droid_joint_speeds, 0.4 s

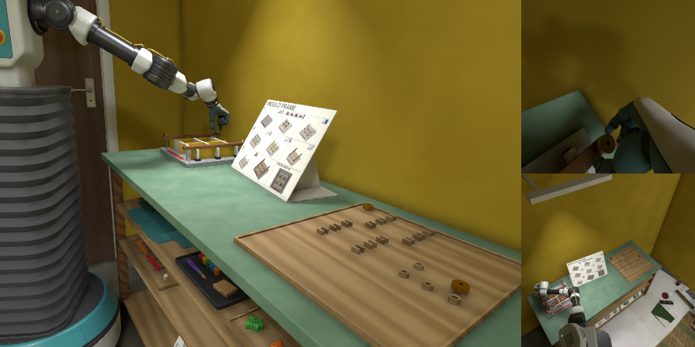R joints -4 62 73 44 -45 33, 386 -690 874, 0 0 -100, 78 -62 0, 20, tips 15 22 125, 15 72 126, 6 43 74, -10 40 65, -21 39 59. Torso joints 395. Base. Camera -1259 -631 1126, 95 -16 -27, -15 -99 5

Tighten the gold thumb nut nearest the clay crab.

[0.33, 0.06, -0.42, 1.24, -0.11, -2.03, 0.79, 0.000, 0.000, 0.000, 0.000, 0.000, 0.000, 0.000, 0.000, 0.000, 0.000, 0.000, 0.000, 0.000, 0.000, 0.000, 0.000, 0.000, 0.000, 0.000]
